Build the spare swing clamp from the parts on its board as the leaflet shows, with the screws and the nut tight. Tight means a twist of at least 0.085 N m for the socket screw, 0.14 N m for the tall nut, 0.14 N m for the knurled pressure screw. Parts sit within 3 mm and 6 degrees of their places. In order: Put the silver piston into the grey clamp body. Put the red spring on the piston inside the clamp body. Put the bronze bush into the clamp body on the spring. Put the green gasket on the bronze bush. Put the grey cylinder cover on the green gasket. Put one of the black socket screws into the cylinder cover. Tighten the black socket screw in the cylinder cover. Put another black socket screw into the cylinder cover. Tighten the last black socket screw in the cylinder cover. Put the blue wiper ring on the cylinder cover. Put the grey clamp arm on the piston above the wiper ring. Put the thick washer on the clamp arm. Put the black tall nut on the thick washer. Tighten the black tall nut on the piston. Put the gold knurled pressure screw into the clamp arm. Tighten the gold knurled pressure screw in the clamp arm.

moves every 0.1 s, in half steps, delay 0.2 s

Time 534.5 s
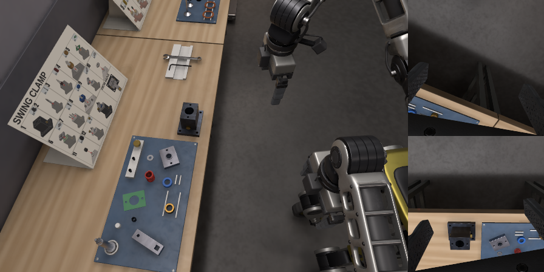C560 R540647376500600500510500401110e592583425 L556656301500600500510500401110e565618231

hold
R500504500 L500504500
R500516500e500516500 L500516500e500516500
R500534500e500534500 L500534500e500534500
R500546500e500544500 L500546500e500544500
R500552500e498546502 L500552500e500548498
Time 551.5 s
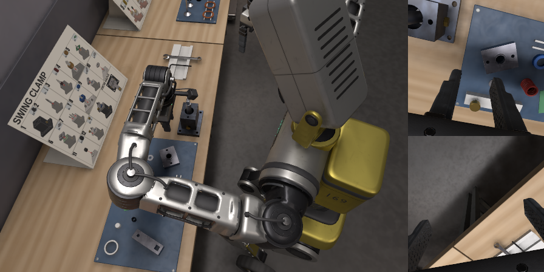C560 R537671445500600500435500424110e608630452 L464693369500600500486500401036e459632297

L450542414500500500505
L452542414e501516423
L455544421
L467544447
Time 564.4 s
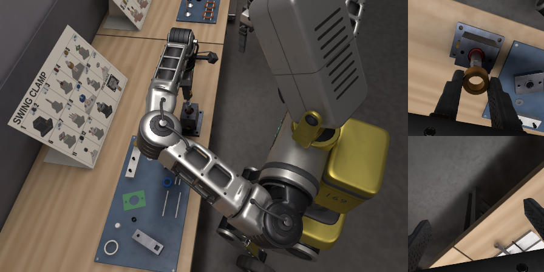C560 R537671445500600500435500424110e608630452 L482683398500600500493500400030e473627327

L498520500
L498540500
L498548500
L500544500
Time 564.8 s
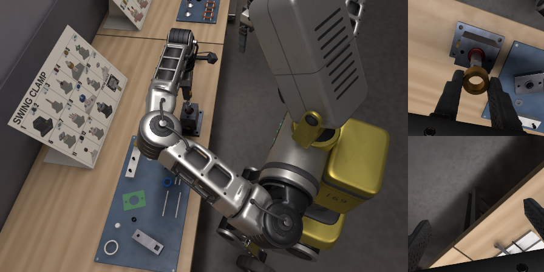C560 R537671445500600500435500424110e608630452 L481686398500600500494500400030e472629327

L500544500
L500544500
L500546500
L500548500
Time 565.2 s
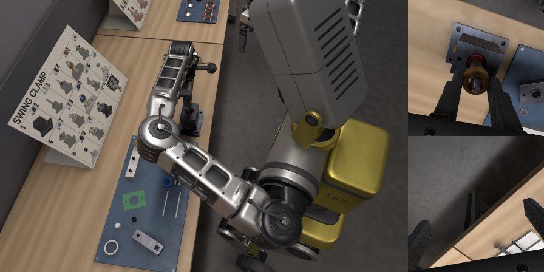C560 R537671445500600500435500424110e608630452 L481696398500600500494500400030e471634327

L500540500
L500526500
L500512500
L500504500
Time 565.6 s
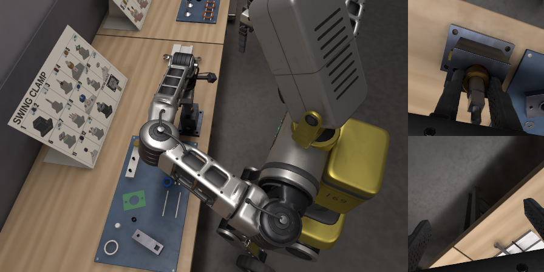C560 R537671445500600500435500424110e608630452 L481705398500600500494500400030e471639328

hold
hold
L500500500500500500512
hold
hold
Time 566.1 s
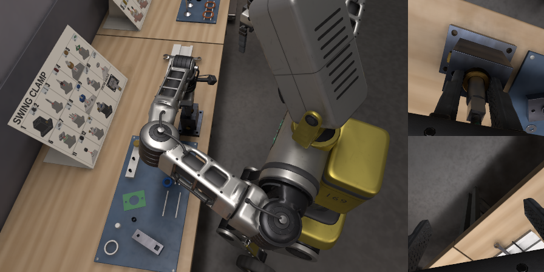C560 R537671445500600500435500424110e608630452 L481707398500600500494500400033e471639328

hold
L500488500
L500466500
L500442500e505464497
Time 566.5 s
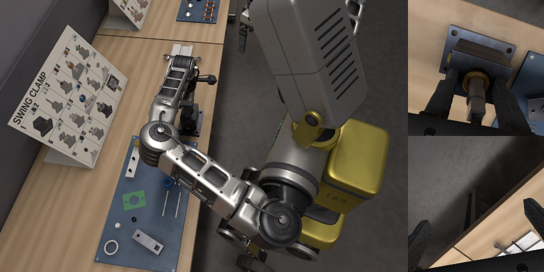C560 R537671445500600500435500424110e608630452 L481706398500600500494500400042e471638328

L500426500
L500424500
L500436500
L500458500
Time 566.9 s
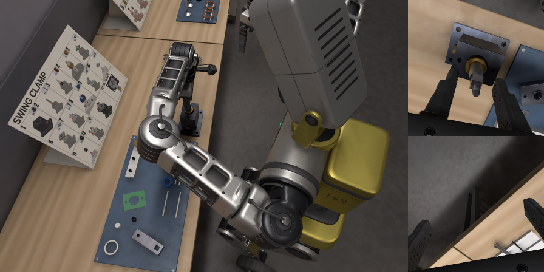C560 R537671445500600500435500424110e608630452 L481691398500600500494500400042e472630327

L500484500
hold
hold
hold
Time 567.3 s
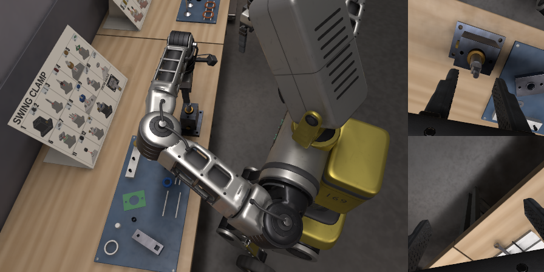C560 R537671445500600500435500424110e608630452 L481685398500600500494500400042e473628327

L482490469500498500503
L461482436500494500507
L448500414500490500500
L443526407500490500503
L441540403500490500500e463510404
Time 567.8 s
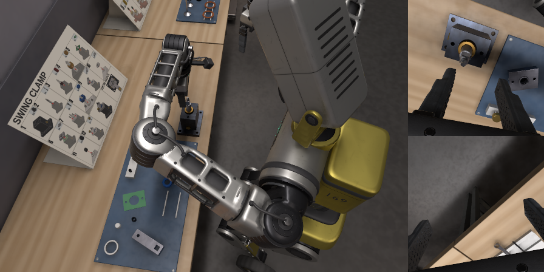C560 R537671445500600500435500424110e608630452 L476683389500600500497500400049e466626315

L441542403500490500504
L443544403498490500500
L443546403498490500504
L443544405500490500500
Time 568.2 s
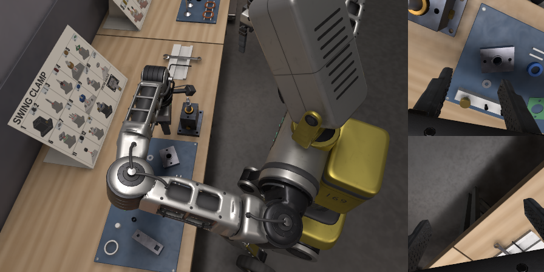C560 R537671445500600500435500424110e608630452 L463692368500600501505501400056e459630293

L441544405500490500503
L441544403498490500500e506518418
L443544405498490500504
L443544405500490500500
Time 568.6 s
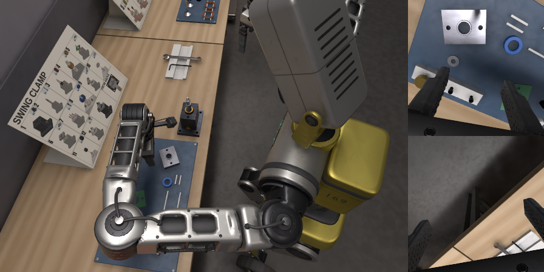C560 R537671445500600500435500424110e608630452 L450702346500600501513501401063e459635273

L444544409500490500500
L461546434498492502500
L479546465498494502500
L490530486
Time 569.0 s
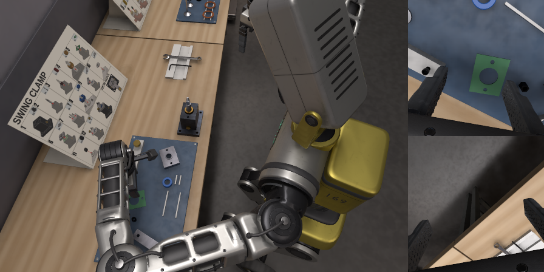C560 R537671444500600500435500424110e608630452 L438712326500600500520500402067e462641259

L497510495500500500503
L500500500
hold
hold
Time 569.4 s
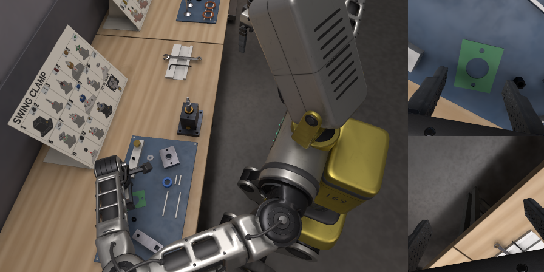C560 R537671445500600500435500424110e608630452 L436717323500600500522500402070e462643258

hold
L500520500
L502540498
L502544498
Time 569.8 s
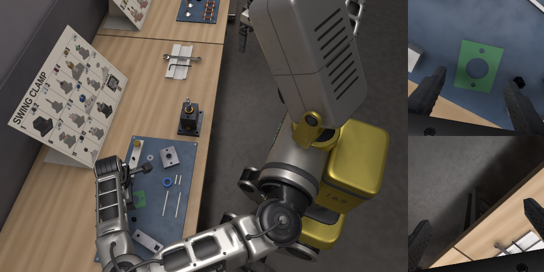C560 R537671445500600500435500424110e608630452 L436719323500600500522500402070e462643259

L500532500
L500518500
Le500494502
hold
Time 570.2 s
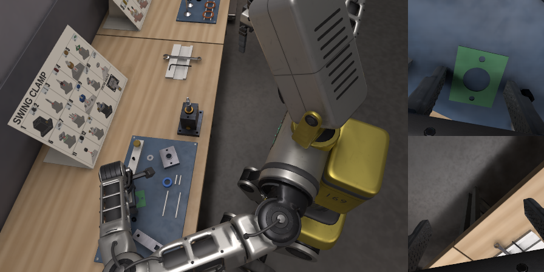C560 R537671445500600500435500424110e608630452 L437726323500600500522500402070e461647260

hold
hold
L500500500500500500460
L500500500500500500460
L500500500500500500460
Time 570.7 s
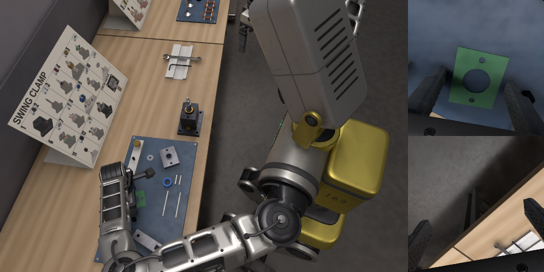C560 R537671445500600500435500424110e608630452 L437726323500600500522500402070e461646260

L500500500500500500490
L500500500500500500490
L500500500500500500490
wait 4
L506472511500494500500
L516446527500488500500
L533440553500476500500
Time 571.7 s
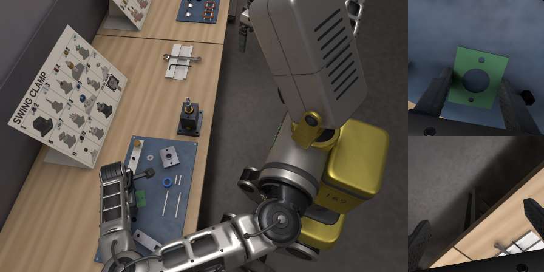C560 R537671445500600500435500424110e608630452 L437726323500600500522500403055e461645260

L546448575500464500500
L550450586500462500500
L552452586500462498500
L552452586500460500500e493468576
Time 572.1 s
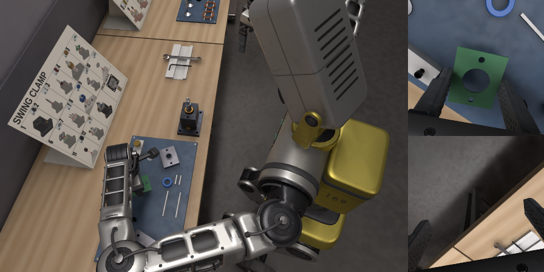C560 R537671445500600500435500424110e608630452 L444713336499600500542500409055e459639269

L552452586500460500500e499464581
L550452586500460500500
L550452586502460500500
L550450586502460500500
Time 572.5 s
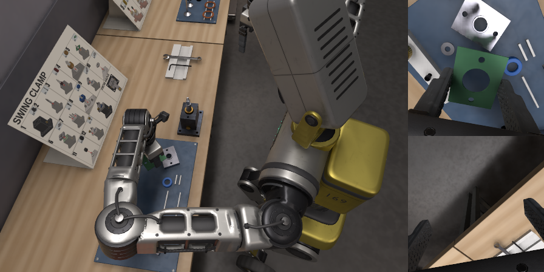C560 R537671445500600500435500424110e608630452 L456702355500600499567500426055e458633287

L552450586500460498500
L552452586500460500500
L550454586502460500500
L550458586502460500500
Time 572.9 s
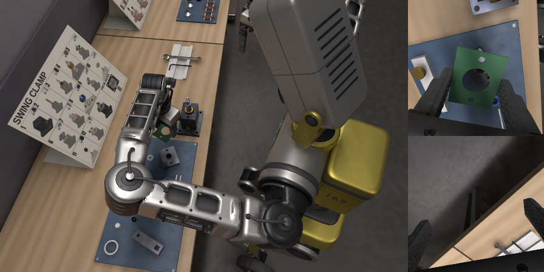C560 R537671445500600500435500424110e608630452 L467691374500600499587500450055e463627306

L551466584500460500500
L542490571500468500500e542492571
L531512553502476500500e531502551
L516514529502486500500
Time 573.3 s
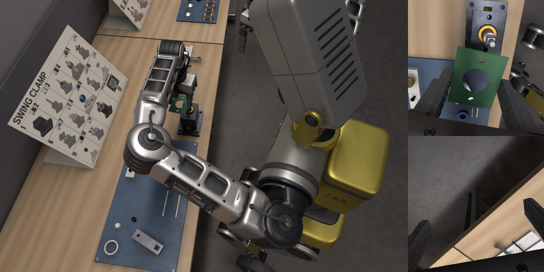C560 R537671445500600500435500424110e608630452 L478683393500600499598500478055e472624323

hold
hold
hold
L498522500
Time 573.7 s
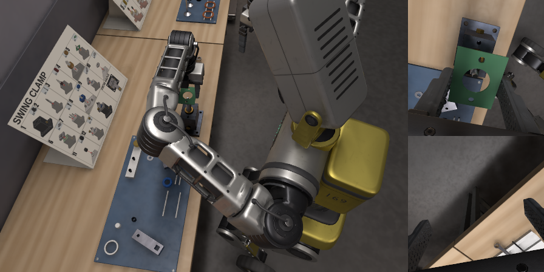C560 R537671445500600500435500424110e608630452 L482685398500600500599500487055e474625327

L498544500
L498556500
L500558498
L500560500
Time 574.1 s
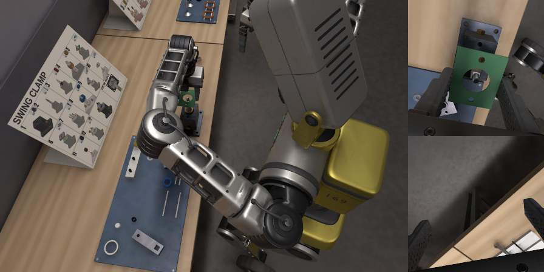C560 R537671445500600500435500424110e608630452 L481691398500600500599500487055e473628327

L500556500
L500544500
L500528500
L500514500
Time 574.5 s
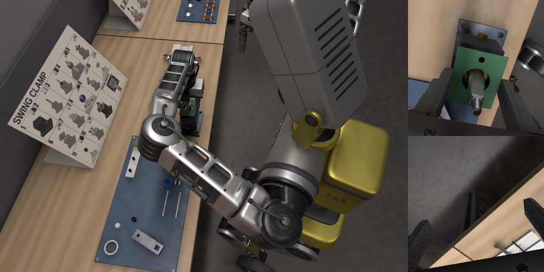C560 R537671445500600500435500424110e608630452 L481704398500600500599500486055e472634328

hold
hold
L498500500500500500512
hold
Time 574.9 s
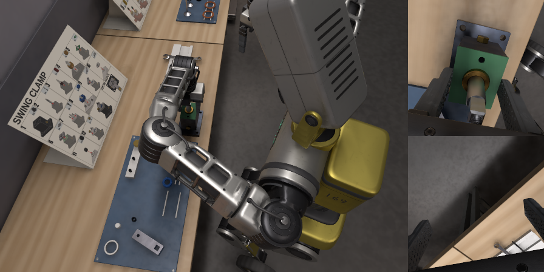C560 R537671445500600500435500424110e608630452 L481707398500600500599500486055e472635329

L500496500
L500478500
L500454500
L500432500
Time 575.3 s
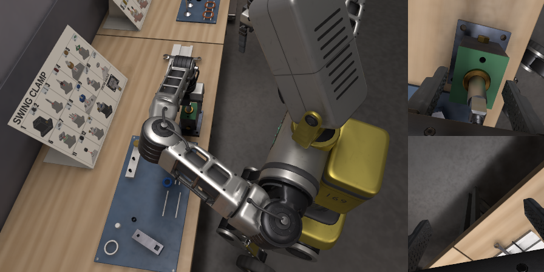C560 R537671445500600500435500424110e608630452 L481706398500600500599500486067e472634328

L500422500
L500428500
L502446500
L500472500
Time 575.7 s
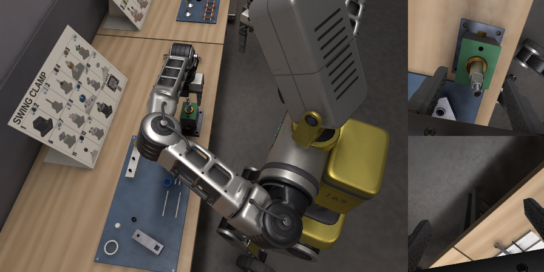C560 R537671445500600500435500424110e608630452 L481691398500600500599500486067e473627327

L500492500
L500500500
hold
L499504496500504500503
L487518476500518500500
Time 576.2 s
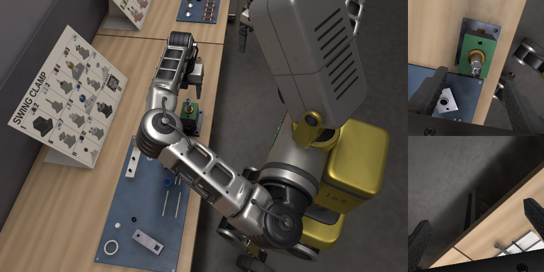C560 R537671445500600500435500424110e608630452 L481686398500600500599500486067e473625326

L477534452500536500504
L466548430500554500500e458516437
L459558417500564500505e457518423
L458562413500566500500e459528419
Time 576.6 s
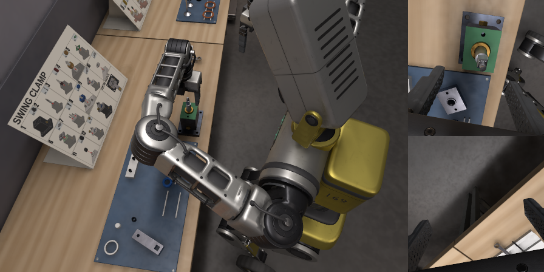C560 R537671445500600500435500424110e608630452 L478691391500600500594500467074e467628317

L458562411498566500504
L458560413498566500500
L461558420500564500500
L474556444500554500500
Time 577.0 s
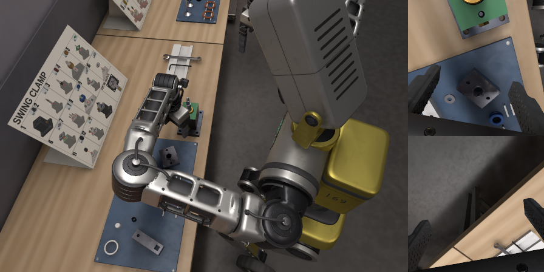C560 R537671445500600500435500424110e608630452 L468704371500600500566500425083e459635299

L486550470498542500500
L495530489498524500500
L498510498500506500503
hold
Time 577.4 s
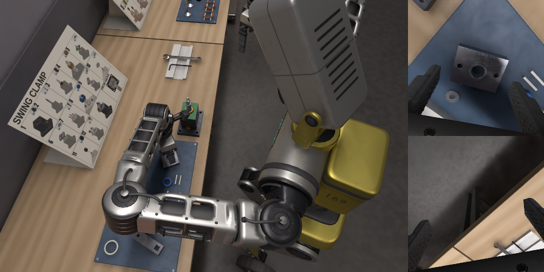C560 R537671445500600500435500424110e608630452 L463716361500600500534500406083e457640292

hold
hold
hold
L500522500
L500542498
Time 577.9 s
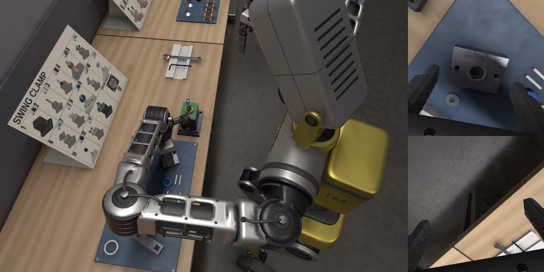C560 R537671445500600500435500424110e608630452 L463716361500600500534500406086e457640292

L502544498
L500532500
L500518500
hold
